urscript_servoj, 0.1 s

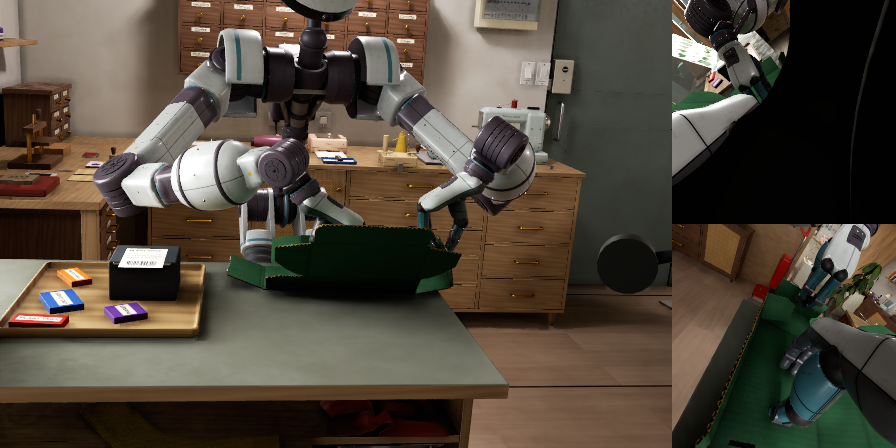R joints 76 38 -50 103 74 -69 -20, 716 -63 884, 2 3 -100, 37 93 4, 55, tips 21 20 153, 30 96 155, 6 96 154. L joints 81 28 -37 84 81 -101 -61, 761 136 935, 2 8 -100, 21 97 9, 0, tips 22 -44 151, 31 -61 153, 6 -61 154. Torso joints 434. Base. Camera 2173 -510 1361, -93 27 -24, 27 96 6
servoj([1.3298, 0.6700, -0.8677, 1.7897, 1.2898, -1.2091, -0.3503]) # right
rq_move(136) # right
set_thumb([0.021, 0.020, 0.153]) # right
set_index([0.030, 0.096, 0.155]) # right
set_middle([0.006, 0.096, 0.154]) # right
servoj([1.4130, 0.4844, -0.6377, 1.4614, 1.4184, -1.7681, -1.0624]) # left
rq_move(255) # left
set_thumb([0.022, -0.044, 0.151]) # left
set_index([0.031, -0.061, 0.153]) # left
set_middle([0.006, -0.061, 0.154]) # left
set_torso([0.434])
set_base([0.000, 0.000, 0.0000])

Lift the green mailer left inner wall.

servoj([1.3070, 0.6754, -0.8625, 1.7861, 1.2943, -1.1808, -0.3685]) # right
rq_move(124) # right
set_thumb([0.022, 0.015, 0.154]) # right
servoj([1.4822, 0.4794, -0.7197, 1.4863, 1.4336, -1.7608, -0.9854]) # left
set_thumb([0.025, -0.071, 0.141]) # left
set_index([0.029, -0.043, 0.144]) # left
set_middle([0.007, -0.047, 0.145]) # left
set_base([0.000, 0.000, 0.0005])
